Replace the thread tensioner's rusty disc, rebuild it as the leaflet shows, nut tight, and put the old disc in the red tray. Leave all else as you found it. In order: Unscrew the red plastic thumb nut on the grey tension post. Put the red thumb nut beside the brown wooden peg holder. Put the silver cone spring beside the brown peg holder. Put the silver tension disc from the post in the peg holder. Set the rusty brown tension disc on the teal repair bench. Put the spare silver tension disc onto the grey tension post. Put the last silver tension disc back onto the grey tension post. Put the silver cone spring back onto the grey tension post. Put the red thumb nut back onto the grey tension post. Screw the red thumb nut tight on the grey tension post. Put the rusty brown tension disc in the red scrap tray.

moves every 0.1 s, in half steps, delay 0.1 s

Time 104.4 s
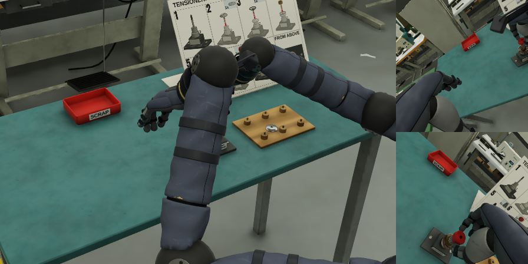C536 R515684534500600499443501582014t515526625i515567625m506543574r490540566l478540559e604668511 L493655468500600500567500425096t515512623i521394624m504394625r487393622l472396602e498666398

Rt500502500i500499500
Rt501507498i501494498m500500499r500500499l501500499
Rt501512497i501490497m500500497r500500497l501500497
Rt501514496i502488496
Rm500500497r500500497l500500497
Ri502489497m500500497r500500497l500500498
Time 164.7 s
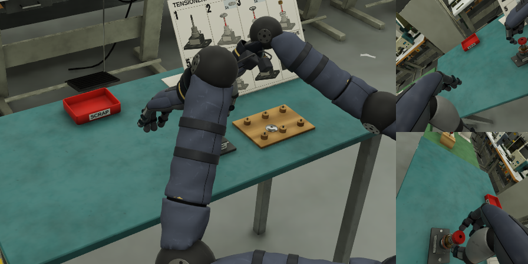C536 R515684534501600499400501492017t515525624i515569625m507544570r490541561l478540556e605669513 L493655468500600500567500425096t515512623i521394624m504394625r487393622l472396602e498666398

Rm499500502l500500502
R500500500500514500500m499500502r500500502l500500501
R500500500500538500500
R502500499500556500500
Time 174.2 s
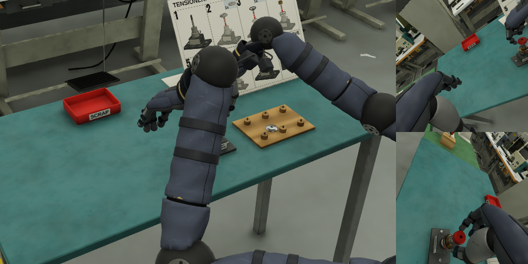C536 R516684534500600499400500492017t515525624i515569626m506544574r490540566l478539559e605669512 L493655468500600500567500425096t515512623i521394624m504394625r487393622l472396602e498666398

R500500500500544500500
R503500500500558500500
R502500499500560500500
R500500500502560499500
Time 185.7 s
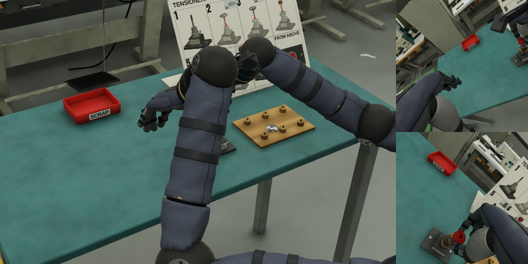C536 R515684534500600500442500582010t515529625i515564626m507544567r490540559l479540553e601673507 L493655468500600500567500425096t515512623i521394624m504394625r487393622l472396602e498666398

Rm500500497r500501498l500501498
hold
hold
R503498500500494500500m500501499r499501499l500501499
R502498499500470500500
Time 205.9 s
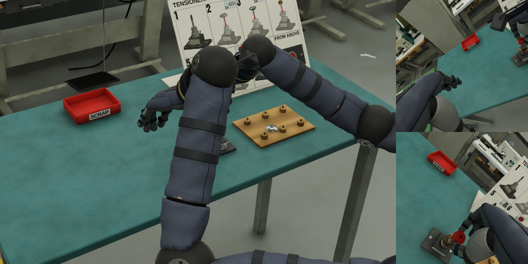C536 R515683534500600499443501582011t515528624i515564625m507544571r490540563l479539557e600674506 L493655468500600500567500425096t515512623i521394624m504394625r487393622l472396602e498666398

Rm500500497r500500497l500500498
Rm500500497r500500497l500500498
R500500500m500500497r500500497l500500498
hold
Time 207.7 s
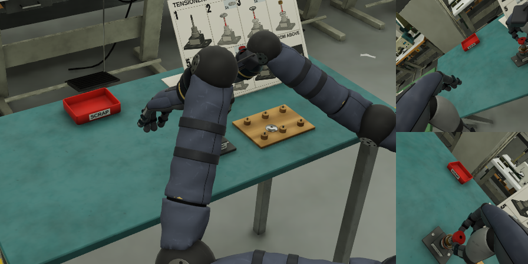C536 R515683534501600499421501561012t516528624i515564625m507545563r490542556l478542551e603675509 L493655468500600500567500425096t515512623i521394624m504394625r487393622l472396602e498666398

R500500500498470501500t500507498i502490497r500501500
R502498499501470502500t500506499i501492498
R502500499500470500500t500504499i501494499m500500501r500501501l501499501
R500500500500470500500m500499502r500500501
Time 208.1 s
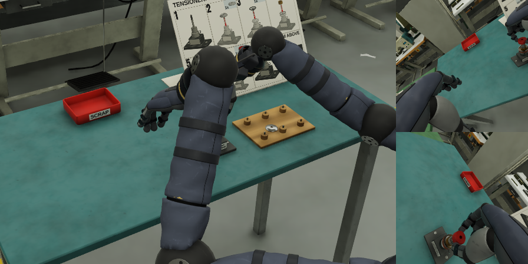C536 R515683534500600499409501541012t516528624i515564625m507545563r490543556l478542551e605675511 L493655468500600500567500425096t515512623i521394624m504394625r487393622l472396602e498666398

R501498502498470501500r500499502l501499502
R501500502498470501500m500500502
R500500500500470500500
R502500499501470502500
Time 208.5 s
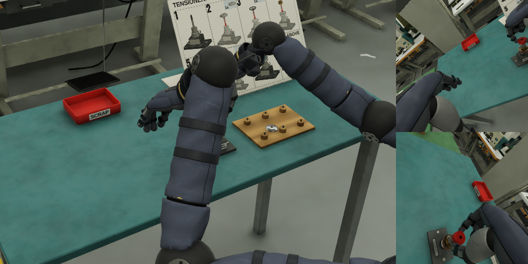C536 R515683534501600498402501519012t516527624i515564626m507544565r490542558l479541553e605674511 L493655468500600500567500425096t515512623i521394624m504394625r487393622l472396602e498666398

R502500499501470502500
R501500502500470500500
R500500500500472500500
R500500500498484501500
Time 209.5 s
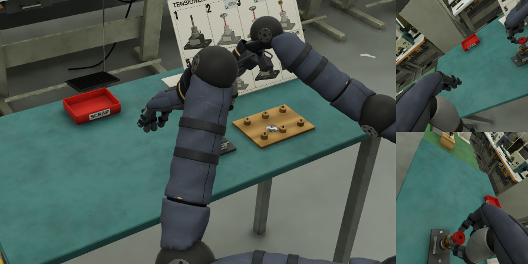C536 R515683534500600498400500492014t516526624i515565626m507545565r490542558l479541553e604670511 L493655468500600500567500425096t515512623i521394624m504394625r487393622l472396602e498666398

Rt500498500i500502500
Rt500496500i500503500
Ri500503500
Rt500499500i500504500m500500502r500500502l500500502
Rt500501500i500502500m500499505r500499505l500500503
Rt499501500m499500504
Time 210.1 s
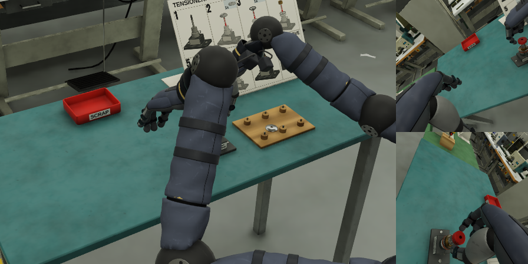C536 R515683534500600498400500492019t516523624i515569626m507545567r490542560l479541554e604670511 L493655468500600500567500425096t515512623i521394624m504394625r487393622l472396602e498666398

Rr500499505l500500503
Rm500500502r500500502
Rm500500502r500500502
Rm500500502l500499501
Rm500500502
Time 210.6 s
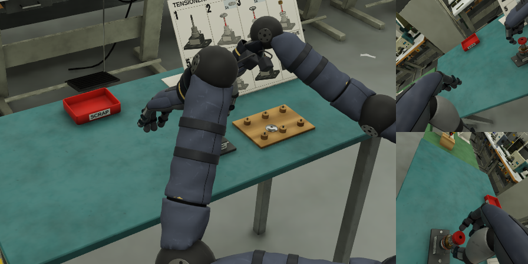C536 R515683534500600498400500492018t515524624i515570626m506544571r490541565l478541558e604670511 L493655468500600500567500425096t515512623i521394624m504394625r487393622l472396602e498666398

R500500500500506500500m500500502
R500500500500528500500m500500502l500500501
R502500499500550500500
R502500499500560500500l501500501
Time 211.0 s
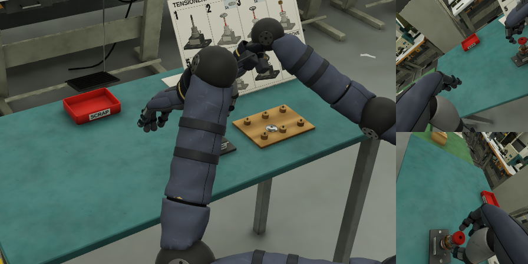C536 R515683534500600498400500506018t515524624i515570626m506544574r490541566l478540559e605672511 L493655468500600500567500425096t515512623i521394624m504394625r487393622l472396602e498666398

R502500499500560497500l501499501
R500498500500560497500
R500498500500562500500
R500500500500562500500
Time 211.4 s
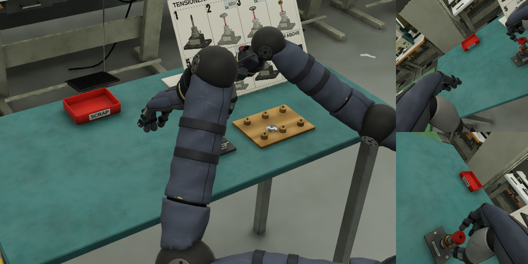C536 R515683534500600498414501550018t515524624i515570626m506544574r490540566l479539560e604676511 L493655468500600500567500425096t515512623i521394624m504394625r487393622l472396602e498666398

R499500498502560499500
R500500500502554499500
R500498497500532500500
hold
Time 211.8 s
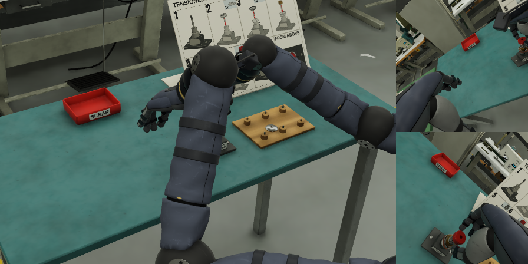C536 R515683534499600499442500581018t515524624i515570626m506544574r490540566l479539560e601675507 L493655468500600500567500425096t515512623i521394624m504394625r487393622l472396602e498666398

R501500502
hold
hold
hold
hold
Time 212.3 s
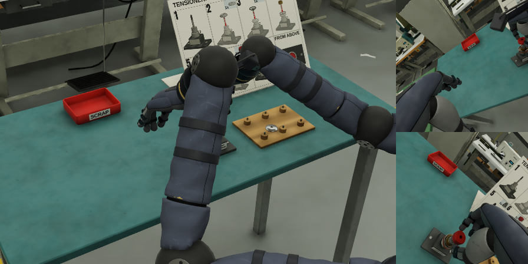C536 R515683534499600499443501582018t515524624i515570626m506544574r490540566l479539560e600674506 L493655468500600500567500425096t515512623i521394624m504394625r487393622l472396602e498666398

Rt500505500i500493499
hold
Ri500493500
Rt500500499i500499500
Rt501505499i501494499l500500499
Rt501510498i502490497m500500497r500500497l500500497
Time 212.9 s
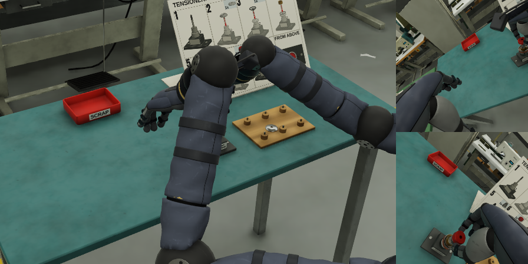C536 R515683534499600499443501582013t515527624i515566626m506544574r490540566l479539560e600674506 L493655468500600500567500425096t515512623i521394624m504394625r487393622l472396602e498666398

Rt501513497i502487496
Rm500500497r500500497l501500497
Rt501513497i502486496m500500497r500500497l501501497
Rm500500497
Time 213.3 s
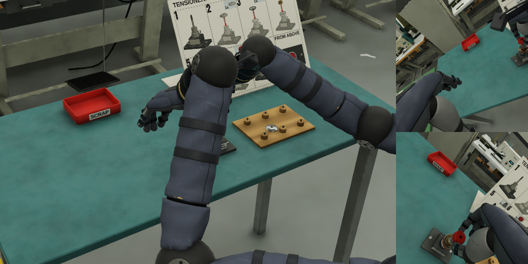C536 R515683534499600499443501582011t515528624i515564625m507544571r491540562l479539556e600674506 L493655468500600500567500425096t515512623i521394624m504394625r487393622l472396602e498666398

Rm500500497r499500497l500500498
Rm500500497r499500497l500500498
hold
Rm500500497r500501498l500501498
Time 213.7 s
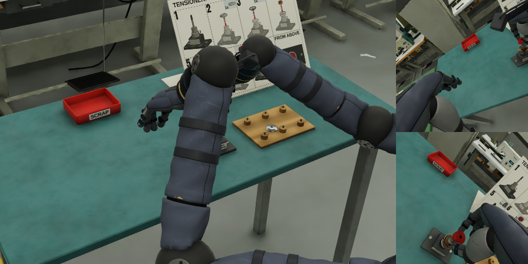C536 R515683534499600499443501582011t515529624i516564626m507544566r490540558l479540553e600674506 L493655468500600500567500425096t515512623i521394624m504394625r487393622l472396602e498666398

hold
Rm500500497r500501498
hold
Rm500501499r500501499l500501499
hold
R502500499500484500500
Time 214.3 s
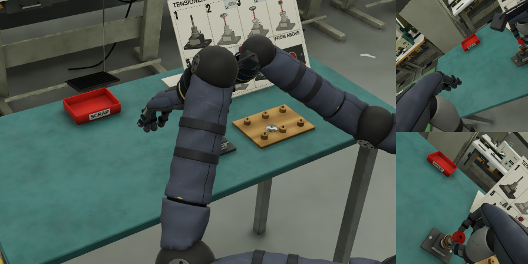C536 R515683534499600499443501582011t515529624i516564626m507544563r490541556l478541551e600674506 L493655468500600500567500425096t515512623i521394624m504394625r487393622l472396602e498666398

R502500499500460500500
R500500500500444500500
R501500502500438500500
R500500500498438501500
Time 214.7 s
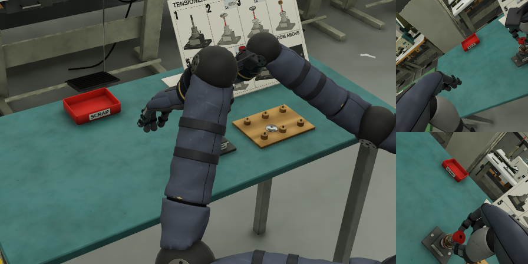C536 R515683534500600499424501565011t515529624i516564626m507545563r490542556l478542551e603676509 L493655468500600500567500425096t515512623i521394624m504394625r487393622l472396602e498666398

R500500500498440501500
R500500500498440501500
R500500500500440503500
R501500502501440502500
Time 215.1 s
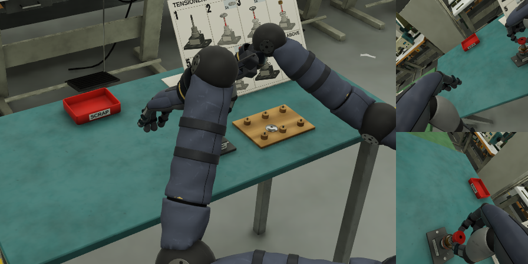C536 R515683534500600498403501523011t515529624i516564626m507545563r490542556l478542551e605674511 L493655468500600500567500425096t515512623i521394624m504394625r487393622l472396602e498666398

R500500500500454500500
hold
hold
hold
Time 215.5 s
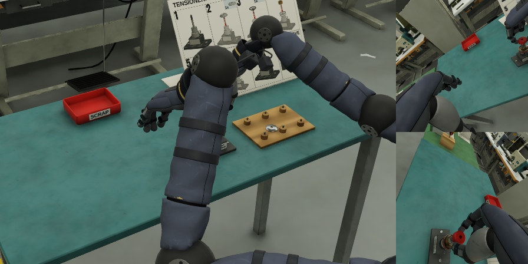C536 R515683534500600498400500492011t516529624i516564626m507545563r490542556l478542551e604670511 L493655468500600500567500425096t515512623i521394624m504394625r487393622l472396602e498666398

hold
R500498500
hold
R500496500e505492506
Re506492508
hold
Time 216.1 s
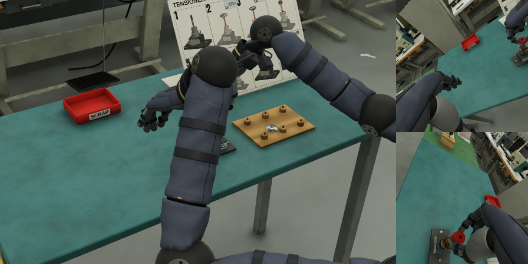C536 R515683534501600498400500492011t516528624i516564626m507545563r490542556l478542551e604669512 L493655468500600500566500425096t515512623i521394624m504394625r487393622l472396602e498666398

R500498500
hold
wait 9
R502500499
hold
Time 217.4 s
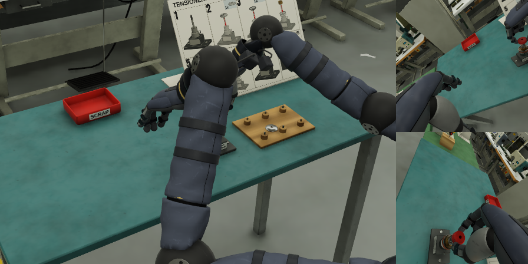C536 R515683534500600498400500492011t516528624i516564626m507545563r490542556l478542551e605669512 L493655468500600500567500425096t515512623i521394624m504394625r487393622l472396602e498666398

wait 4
Rt501507498i501492498r500501500
Rt500501500i500499500r500501500
Rt500499500i500501500r500499500
Rt500497500i500502500r500499500
Rt500496500i500503500
Ri500503500
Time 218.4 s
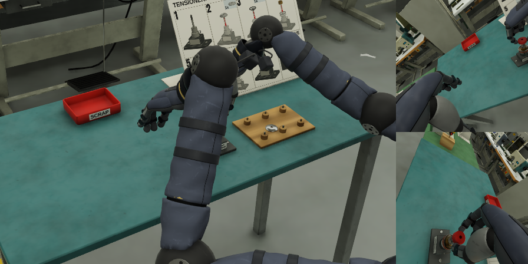C536 R515683534500600498400500492014t515526625i515566626m507545563r490542556l478542551e605669512 L493655468500600500567500425096t515512623i521394624m504394625r487393622l472396602e498666398

Ri500503500m500499502r500500502l500499501
Rm500499506r500500504l500499503
Rr500499503l500499503
Rt500501500m500500506r500499506l501499505
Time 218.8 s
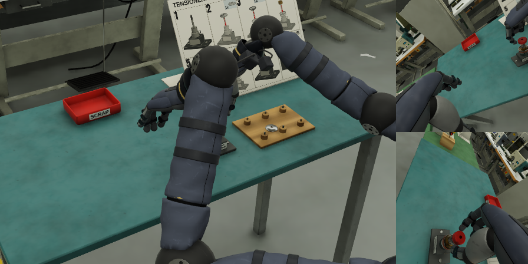C536 R515683534500600498400500492019t515524625i515570626m507544565r490541558l478541552e605669512 L493655468500600500567500425096t515512623i521394624m504394625r487393622l472396602e498666398

Rm500500505
Rm500500502r500500504l500500503
Rm499500502l500500502
Rm499500502r500500502l500500502
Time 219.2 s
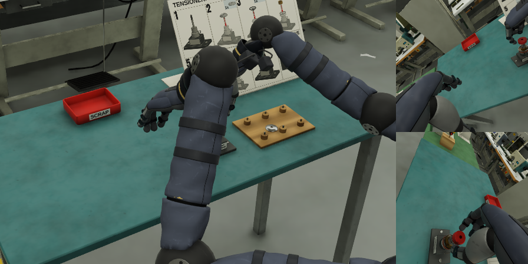C536 R515683534500600498400500492018t515524625i516570626m507544572r490540564l478540557e605669512 L493655468500600500567500425096t515512623i521394624m504394625r487393622l472396602e498666398

hold
R500500500500512500500
R500500500500536500500l500499501
R500500500500554500500
R500500500502560499500
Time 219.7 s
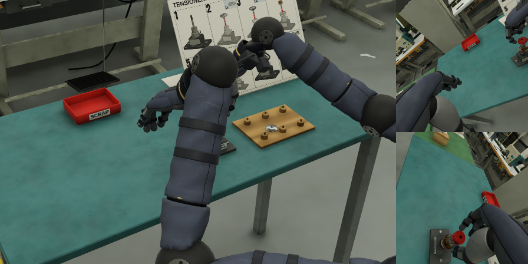C536 R515683534500600498400500505018t515524625i516570626m506544574r490540566l478539559e605671512 L493655468500600500567500425096t515512623i521394624m504394625r487393622l472396602e498666398

R502498499500560497500
R500500497499560498500
R499500498500562500500
R499500498502562499500
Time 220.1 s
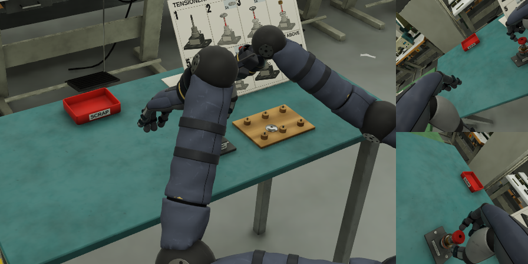C536 R516683534500600498413501548018t515524625i516570626m506544574r490540566l478539560e605674511 L493655468500600500567500425096t515512623i521394624m504394625r487393622l472396602e498666398

R499498498502560499500
R499498498500548500500
R500500500500524500500
hold
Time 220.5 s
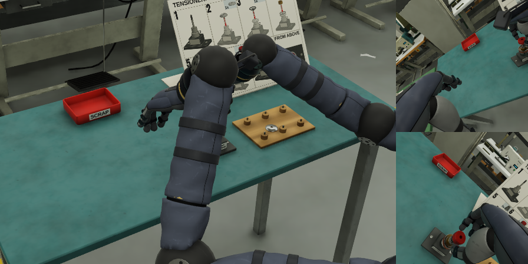C536 R515683533500600498441501581018t515524625i516570626m506544574r490540566l478539560e601673507 L493655468500600500567500425096t515512623i521394624m504394625r487393622l472396602e498666398

hold
R500498500500500500500
hold
hold
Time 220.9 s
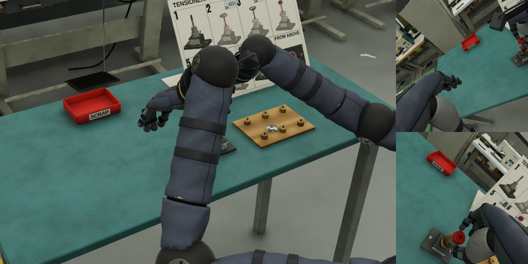C536 R515683534500600498443501582018t515524625i516570626m506544574r490540566l478539560e600673507 L493655468500600500566500425096t515512623i521394624m504394625r487393622l472396602e498666398

hold
Rt500504500i500495500
Rt500506500i500493500
Ri500493500
Rt500500499i500492499
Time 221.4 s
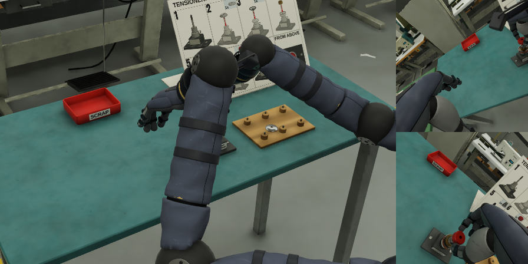C536 R515683534500600498443501582013t515527625i516566626m506544574r490540566l478539560e600672507 L493655468500600500567500425096t515512623i521394624m504394625r487393622l472396602e498666398

Rt500504499i500493498
Rt500510497i501489496m500500498r500500498l501501498
R502500499t501515496i502485495m500500497r500500497
Rl501501497
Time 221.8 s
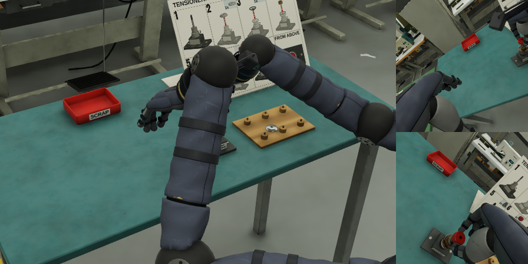C536 R515683534500600498443501582012t515527624i515564626m506544573r490540566l479539559e600672507 L493655468500600500567500425096t515512623i521394624m504394625r487393622l472396602e498666398

Ri502486496m500500497r500500497
Rm500500497r500500497l500500498
Rm500500497l500500498
Rm500500497r499500497l500500498
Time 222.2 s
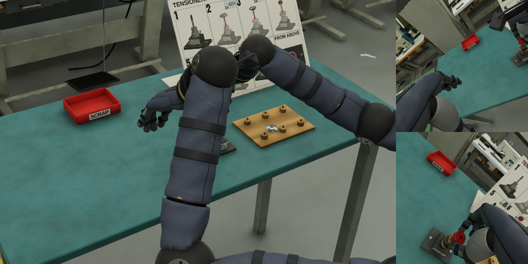C536 R515683534500600498443501582011t515528624i515564626m506544570r491540562l479540556e600673507 L493655468500600500567500425096t515512623i521394624m504394625r487393622l472396602e498666398

hold
Rm500500497r500501497l500501498
hold
Rm500500497r500501498l500501498
hold
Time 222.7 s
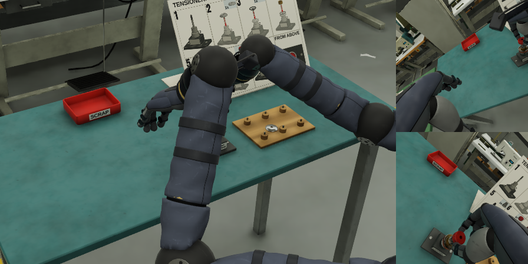C536 R515683534500600498443501582011t515528624i515564626m506544565r490541558l478541553e600673507 L493655468500600500567500425096t515512623i521394624m504394625r487393622l472396602e498666398

hold
R500500500500488500500m500501499r500501499l500501499
R500500500500464500500
R503498500500446500500
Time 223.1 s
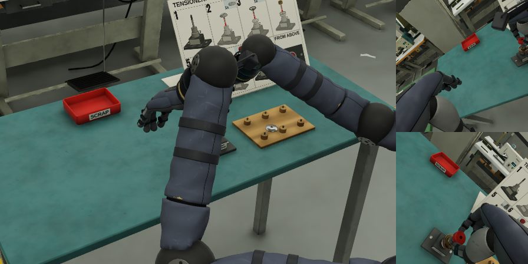C536 R515683534500600498437501578011t515528624i515564626m506545563r490542556l478542551e601673507 L493655468500600500567500425096t515512623i521394624m504394625r487393622l472396602e498666398

R503500500500440500500
R500500500498440501500
R502498499498438501500
R503498500498438501500
